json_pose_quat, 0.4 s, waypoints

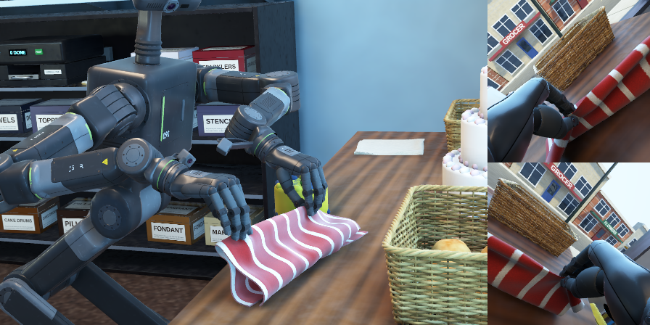R 467 -524 908, 51 -11 -85, 84 -12 53, 0, tips 15 42 124, 23 52 126, 4 49 126, -13 47 122, -27 49 109. L 519 -283 874, 31 -11 -94, -89 32 -33, 0, tips 17 -39 124, 22 -53 127, 8 -52 126, -13 -47 121, -28 -49 109. Camera 900 -1663 1315, -34 91 -23, 94 33 -6
{"right": {"position": [0.467, -0.524, 0.908], "rotation": [0.218, 0.729, 0.627, 0.165], "gripper": 0.000, "thumb": [0.015, 0.042, 0.124], "index": [0.023, 0.052, 0.126], "middle": [0.004, 0.049, 0.126], "ring": [-0.013, 0.047, 0.122], "little": [-0.027, 0.049, 0.109]}, "left": {"position": [0.519, -0.283, 0.874], "rotation": [0.097, -0.566, 0.808, -0.135], "gripper": 0.000, "thumb": [0.017, -0.039, 0.124], "index": [0.022, -0.053, 0.127], "middle": [0.008, -0.052, 0.126], "ring": [-0.013, -0.047, 0.121], "little": [-0.028, -0.049, 0.109]}}

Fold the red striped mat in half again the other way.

{"right": {"position": [0.457, -0.523, 0.892], "rotation": [0.245, 0.709, 0.637, 0.176], "thumb": [0.022, 0.087, 0.096], "index": [0.017, 0.023, 0.111], "middle": [0.005, 0.035, 0.118], "ring": [-0.012, 0.047, 0.122]}, "left": {"position": [0.510, -0.281, 0.857], "rotation": [0.100, -0.570, 0.804, -0.138], "thumb": [0.022, -0.083, 0.097], "index": [0.018, -0.024, 0.111], "middle": [0.005, -0.038, 0.118]}}
